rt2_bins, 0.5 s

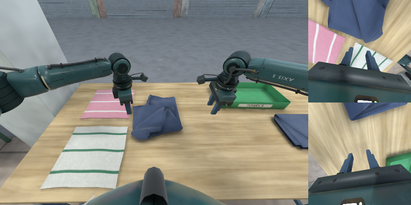R 490 -250 980, 11 1 -99, 99 -1 11, 40. L 504 114 962, 3 0 -100, -97 -24 -2, 38. Base. Head 0 42. Camera 112 0 1348, 74 0 -67, 0 -100 0

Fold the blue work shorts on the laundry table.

0 125 125 129 128 129 128 163 125 129 129 129 130 130 160 128 128 128 128 128
